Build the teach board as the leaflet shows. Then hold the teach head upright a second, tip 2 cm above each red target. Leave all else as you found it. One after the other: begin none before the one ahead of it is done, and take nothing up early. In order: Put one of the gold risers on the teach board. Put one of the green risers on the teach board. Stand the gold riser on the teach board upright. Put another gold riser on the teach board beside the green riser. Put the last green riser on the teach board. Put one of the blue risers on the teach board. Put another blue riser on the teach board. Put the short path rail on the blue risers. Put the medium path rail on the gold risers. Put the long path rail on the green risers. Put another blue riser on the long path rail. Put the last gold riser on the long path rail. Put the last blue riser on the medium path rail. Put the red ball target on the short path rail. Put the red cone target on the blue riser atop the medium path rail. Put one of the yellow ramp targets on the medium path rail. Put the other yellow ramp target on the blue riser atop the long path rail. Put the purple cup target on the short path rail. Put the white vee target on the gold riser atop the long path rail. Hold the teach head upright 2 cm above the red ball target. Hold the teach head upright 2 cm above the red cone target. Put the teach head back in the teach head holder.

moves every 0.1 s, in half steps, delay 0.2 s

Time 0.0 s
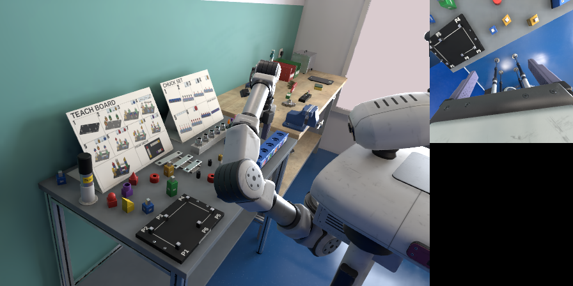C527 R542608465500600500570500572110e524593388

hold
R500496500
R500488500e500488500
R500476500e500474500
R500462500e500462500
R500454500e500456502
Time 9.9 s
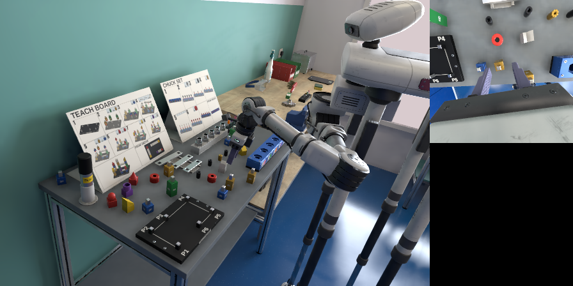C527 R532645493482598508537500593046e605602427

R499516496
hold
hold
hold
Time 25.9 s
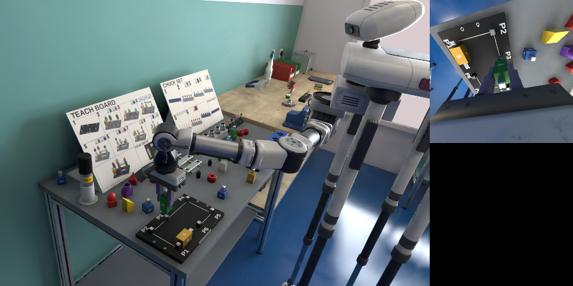C527 R479651431504600508414500552028e564601442

R493498494519498490500
R498500498511498494500
hold
Re480496526
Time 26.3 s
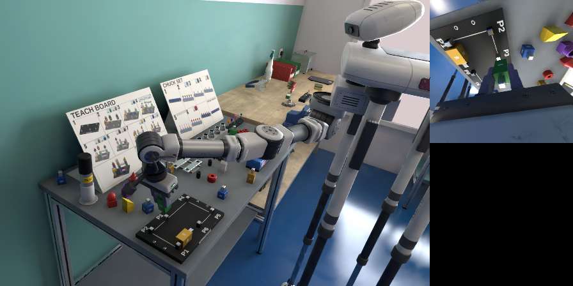C527 R477650429514596526414499551028e548599457

Re486498519
Re486498517
Re488498516
Re488498516
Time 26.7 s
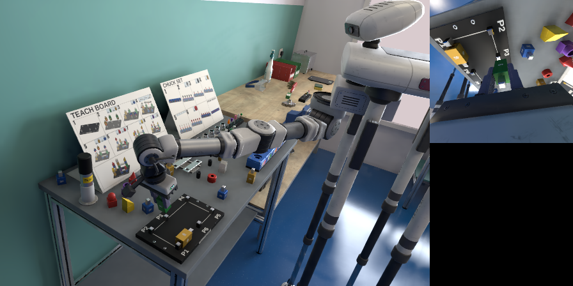C527 R477650429515595528414499551028e545599462

Re488498516
Re488498516
Re488498516
Re488498516
R500498500
R500484500e485488521
R502466502e492480510
R502468502e492482509
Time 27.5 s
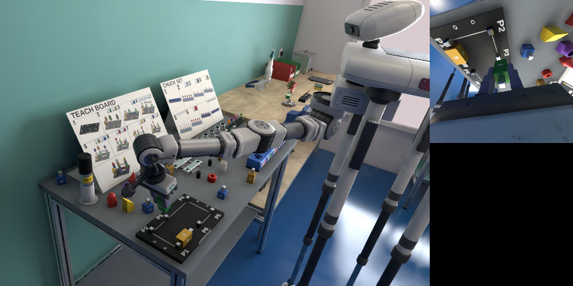C527 R477650429515595527414499551028e545599462

Re491492512
Re488498518
Re491500514
Re491500514
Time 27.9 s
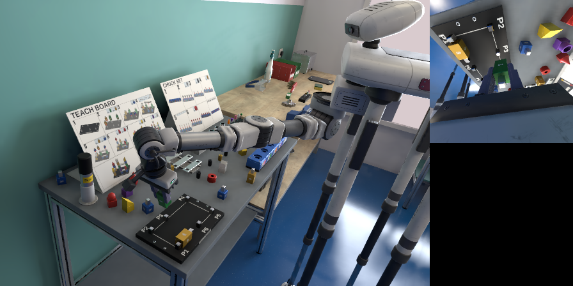C527 R477646429515595527414499551028e543596464

Re491500514
Re491500514
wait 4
R502498502502500500500
hold
R502500500
Re494500507
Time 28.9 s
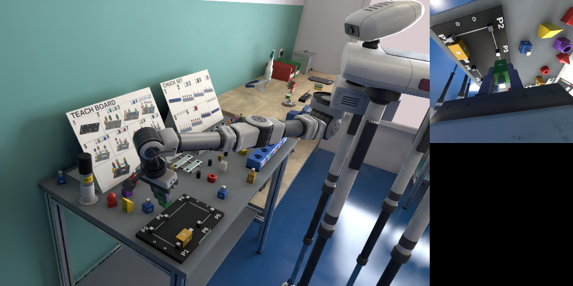C527 R477646429515595528414499551028e543596464

Re494500509
Re492500510
Re492500510
Re492500510
R498500498496500501500
R500504498489500504500
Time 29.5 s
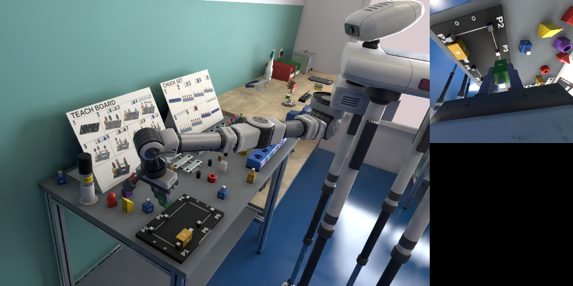C527 R478646429515595528414499551028e544596463

R504506499486500507500
R508506502486500509500
R507510504479498512500
R508516502470498514500
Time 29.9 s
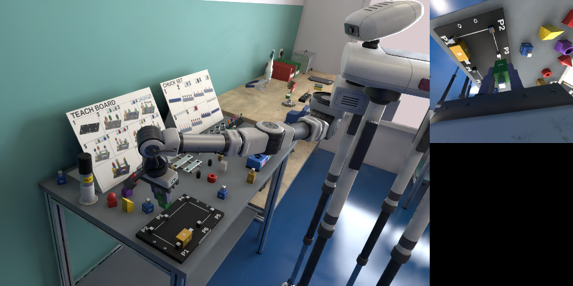C527 R478647429514596523414500551028e552596453

R508522500472500515500
R508522502479500512500
R503518503488500508500
hold
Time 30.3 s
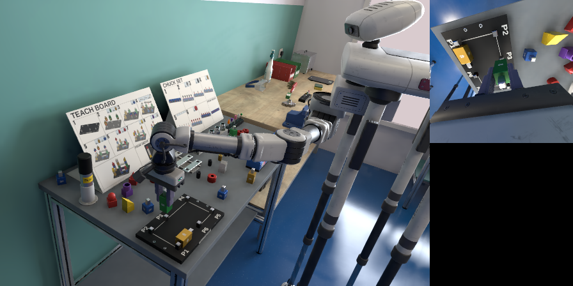C527 R479650430504600505414501550028e566595442

hold
hold
hold
R502506500
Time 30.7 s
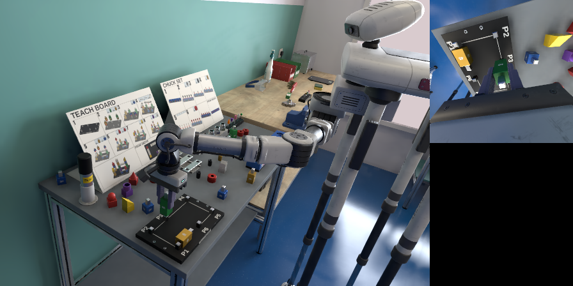C527 R480652430500600500414501550028e569596440

R502514500
R502518500
R500516500
R500514500
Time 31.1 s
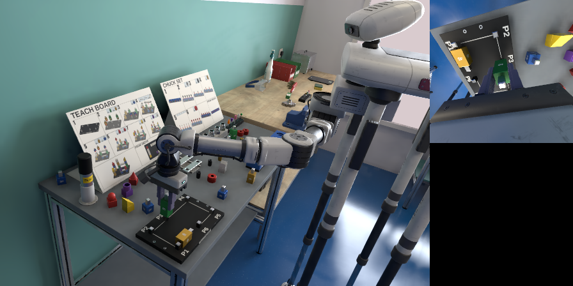C527 R480654430501600500414501550028e569596440

R500516500
R500520500
R500526498
R500520498
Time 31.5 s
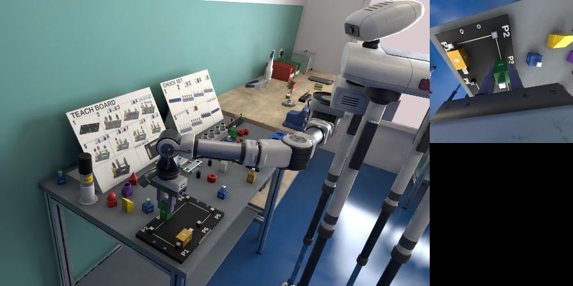C527 R480658430500600500414500550028e569598439

R502512498
R502506498
hold
hold
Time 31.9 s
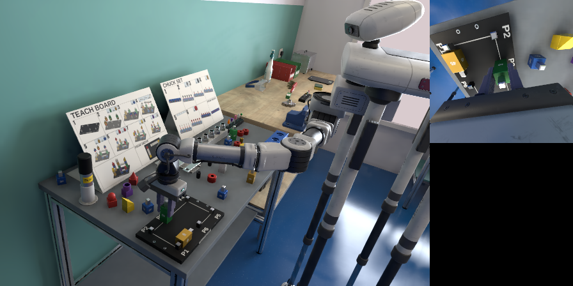C527 R480661431500600500414500551028e569600439

R500506498500500500518
hold
hold
hold
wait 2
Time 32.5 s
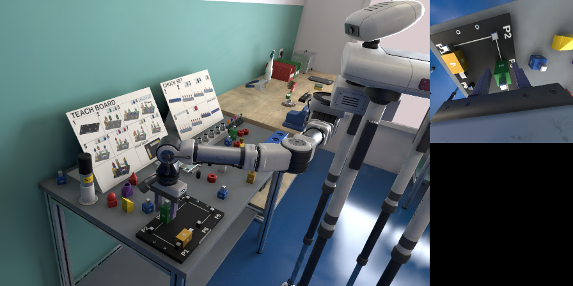C527 R480662430500600500414500550046e569600439

R500482502
R500452502
R505422495495500503500
R512406484488500508500
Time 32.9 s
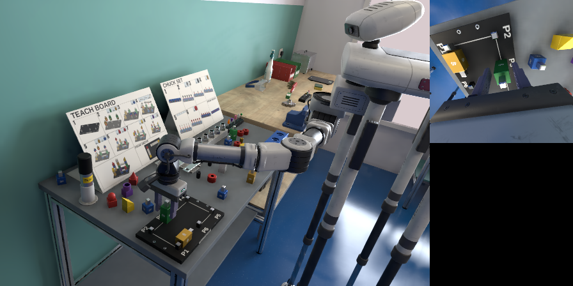C527 R480659430500600500414500551046e569600439

R521422468479502514500
R533460452467502520500
R539494441461502522500
R542508439458502524500
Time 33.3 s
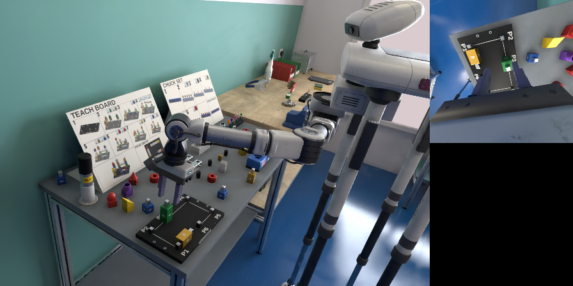C527 R483643426493599489414500551046e575590437

R542516439458502526500
R541526441458500526500e583504477
R534538454467500520500e563516483
R520550474479502512500e533528489
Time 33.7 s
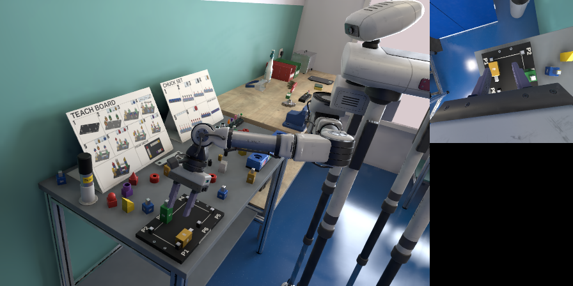C527 R492645414476589461415500552046e593587431

R509544488e511522494
R503526495498500502500
hold
hold
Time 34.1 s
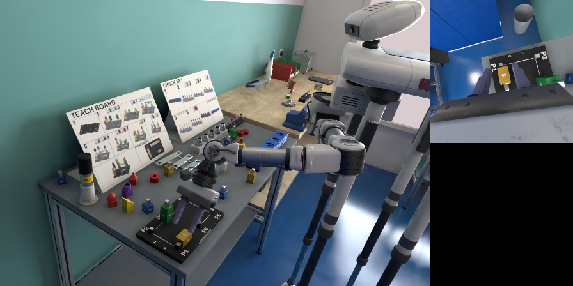C527 R495654409469581450415501553046e601591428

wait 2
R502524502
R503546505
R503554505
R503542503
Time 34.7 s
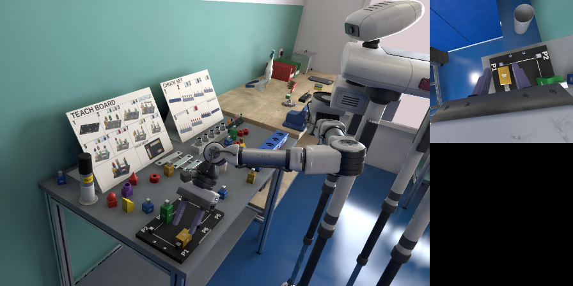C527 R496655409469581450415500553046e601592428

R502532502
R502524500
R500514500
hold
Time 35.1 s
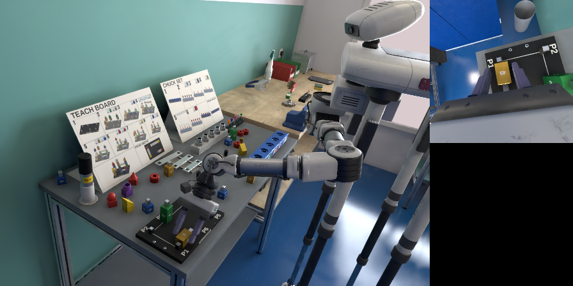C527 R496664410469581450415500553046e601596428

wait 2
R500500500498500500460
R500500500498500500460
R500500500500502500460
R500500500
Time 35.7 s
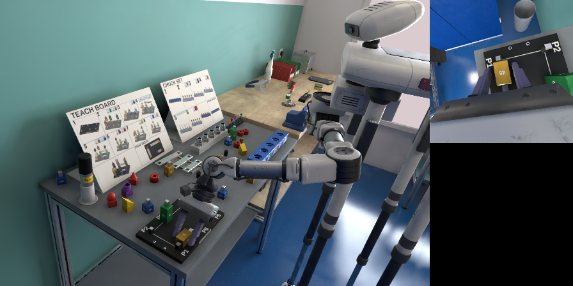C527 R496666410469581450415501553046e601597428

R500500500500500500460
R500500500500500500471
hold
hold
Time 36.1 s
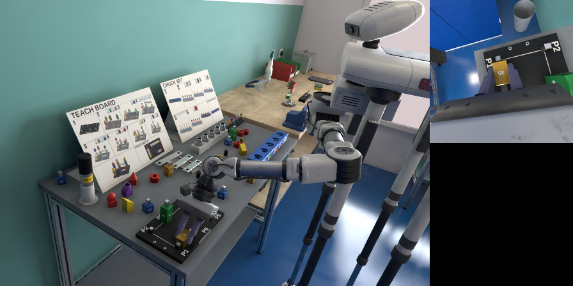C527 R496666410469581450415501553028e601597428

R500488500506494501500
R500466498517486506500
R500456498529478508500
R501462496537474510500
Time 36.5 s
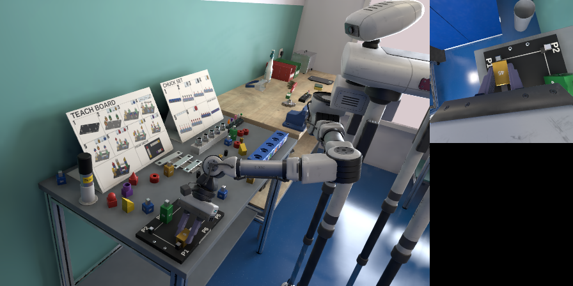C527 R496665410470582452414499551028e601597428

R500476498541470509500
R498484498543470509500
R498488498543470511500e500528498
R498490498543470511500e502530498
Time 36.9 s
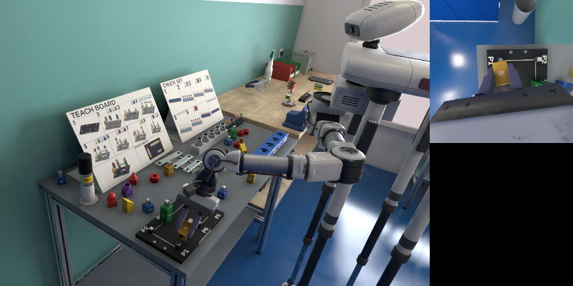C527 R496658409472591468407482531028e602597427

R498492498543468511500e502530498
R498492498543468511500e500526498
R498494498541468509500e504528501
R497494497543470511500
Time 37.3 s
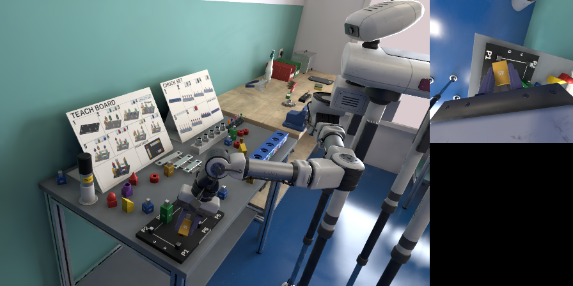C527 R496656409470594488405470507028e603602427

R495492497543470511500
R497496495543470511500
R497494495541470509500
R497494495541470511500
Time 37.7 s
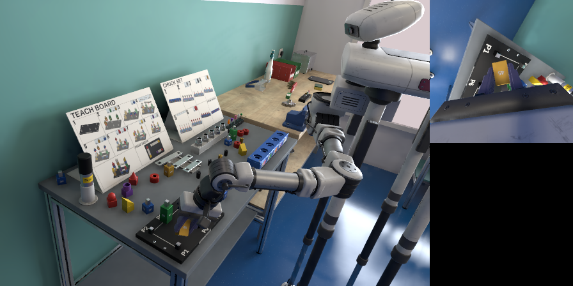C527 R495655408462592511410466472028e603608427

R495494495543468511500
R495496493543468511500
R495496493543470509500
R495498495541470511500
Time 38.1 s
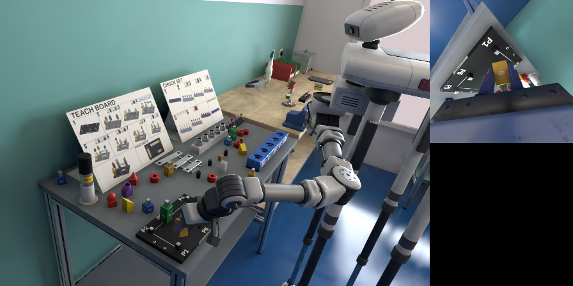C527 R494653407451583527422473444028e604614428

R495500493541468511500
R495506493543468511500
R495514493539474510500
R495526493529480508500
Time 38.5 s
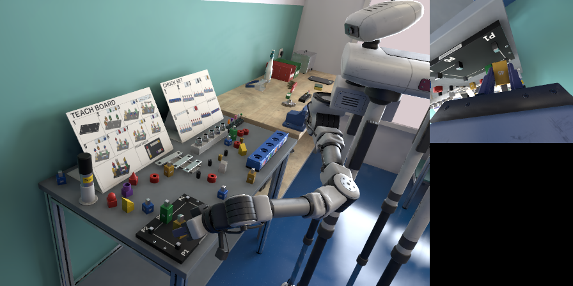C527 R493653406439569538438487423028e606622428

R497526495518486504500
R498516498
R500504500502498500500
hold
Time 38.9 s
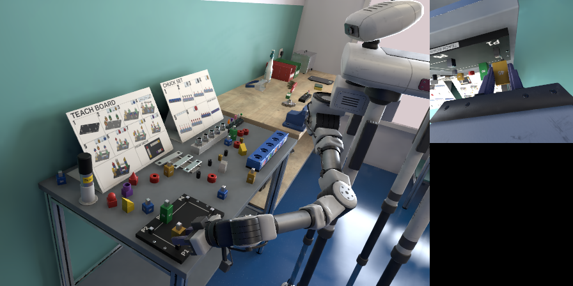C527 R492658404430559541449500414028e608629430

hold
R500500500
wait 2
R503506503
R505512503498498500500
R505516503
R502514500
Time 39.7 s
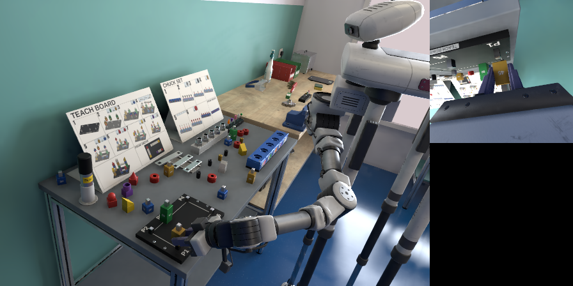C527 R493658405430559541449500414028e608630431

R500516500
R500516500
R502522500
R502522500
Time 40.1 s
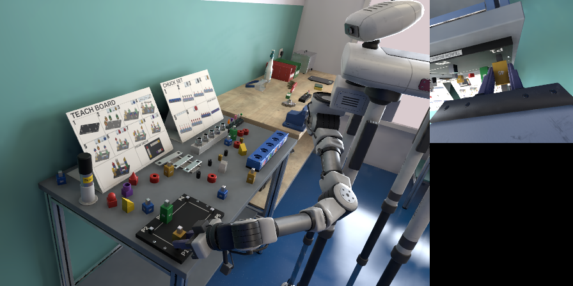C527 R493661405430559540450499413028e609632431

R500522500
R500514500
R500510500
hold
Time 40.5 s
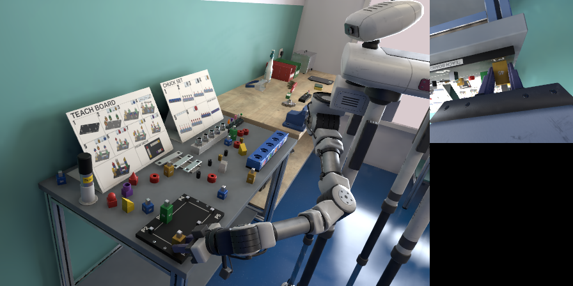C527 R493665405430559540450499413028e609634432

hold
R500510500500500498518
hold
hold
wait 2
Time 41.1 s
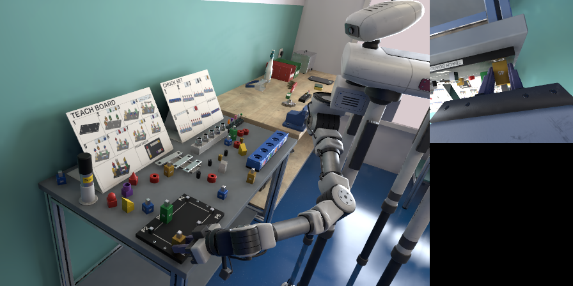C527 R493666405430559540450499413033e609634432

hold
R500480500
R500446500
R498410508498502498500
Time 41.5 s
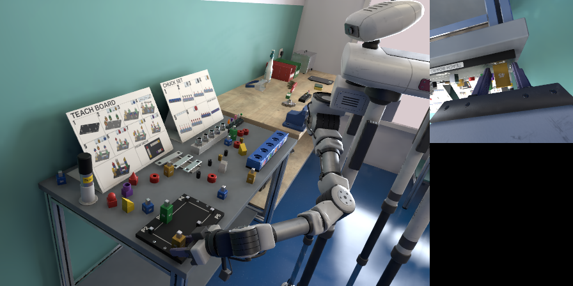C527 R493667405430559540450499413046e609634432

R495390523497502495500
R488400555492502488500
R481434590486504481500
R475468615481506473500
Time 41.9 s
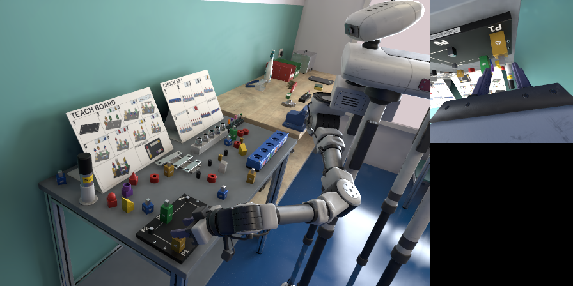C527 R492649408432562539450499414046e609627429

R473492625480508471500
R473500627480508471500
R473504629480508471500
R473502629480508471500
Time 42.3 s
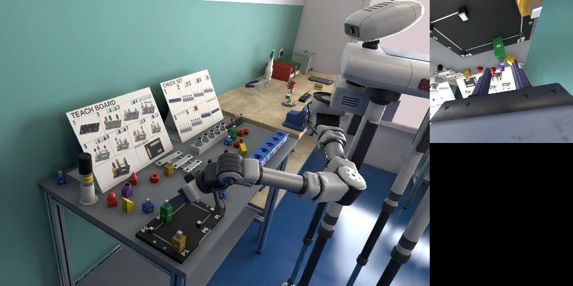C527 R487643431446578533446498416046e607614427

R473502629480508471500
R473502627480508471500
R475500628480506471500
R475500628480506471500
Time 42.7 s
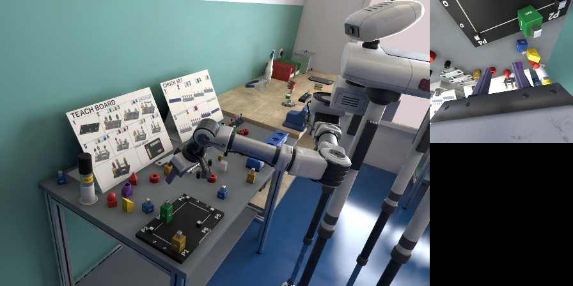C527 R482643457465591523441497419046e593601429

R475500628480508471500
R473504625480508471500
R474512623479506473500
R480526602482506478500
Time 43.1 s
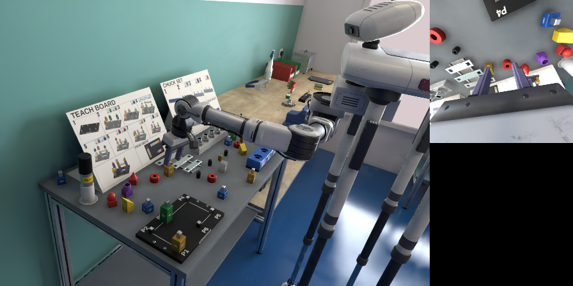C527 R477644482485598510436498423046e571589440

R488544567489504485500
R493544531495502493500
R498526510
R500508502500500500500
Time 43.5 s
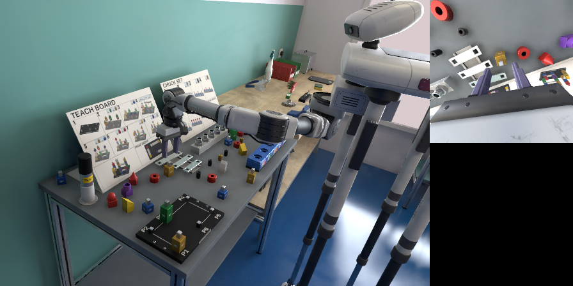C527 R473650500500600500434499425046e552587455

hold
hold
hold
R500530500
R500560498500498500500
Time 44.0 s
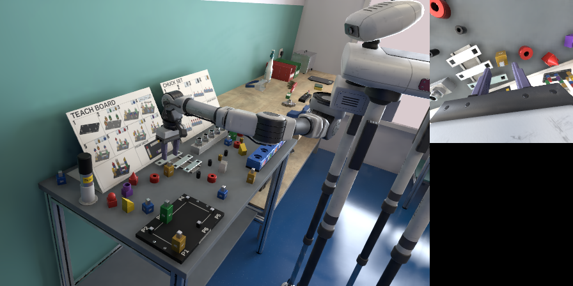C527 R473652501500600500434500425046e550588456

R500574498
R500564498
R500546500
R500532500
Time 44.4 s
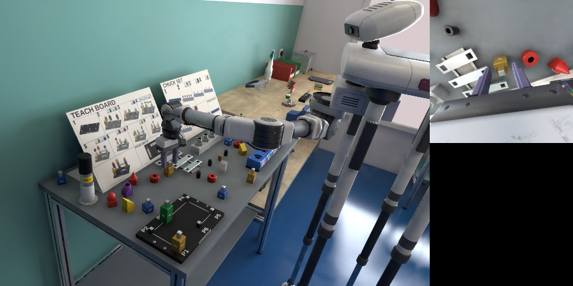C527 R473661500500600499434500424046e550593456

R500516500
hold
R500500500
hold
